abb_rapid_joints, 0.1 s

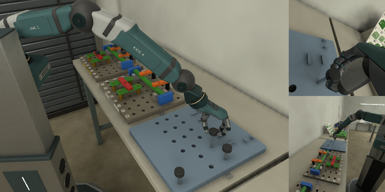R joints 104 72 58 13 0, -103 -726 956, 0 0 -100, -24 -97 0, 25, tips 15 27 124, 24 67 125, 6 67 125. Torso joints 814. Base. Camera -733 -509 1529, 84 3 -54, 0 -100 -6
MoveAbsJ [103.8,72.4,57.7,12.7,0.2], vmax, fine, tool0;
g_MoveTo 24.7;
Set_thumb [15.1,27.1,124.1];
Set_index [24.0,66.9,125.4];
Set_middle [6.1,66.7,124.9];
Set_torso [813.5];
Set_base [0.0,0.0,0.0];

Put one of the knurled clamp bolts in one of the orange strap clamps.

MoveAbsJ [103.8,68.6,60.3,14.0,0.3], vmax, fine, tool0;
g_MoveTo 9.8;
Set_thumb [16.1,45.1,119.0];
Set_index [22.8,58.6,123.4];
Set_middle [6.1,58.7,121.8];
